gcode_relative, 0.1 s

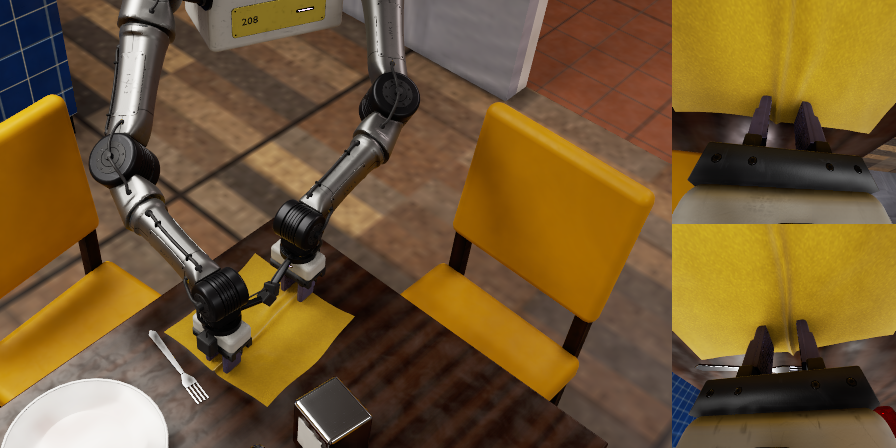R 640 -334 763, 0 0 -100, 89 45 0, 31. L 539 -145 763, 0 0 -100, -89 -45 0, 31. Base. Camera 1572 -628 2103, -62 33 -71, 42 90 6

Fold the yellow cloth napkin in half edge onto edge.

T1 G91 G1 X0.3 Y-0.3 Z0.5 A-0.1 B-0.1 C0.0 S21.4
T2 G91 G1 X-0.3 Y0.4 Z0.5 A0.0 B0.0 C0.0 S21.2
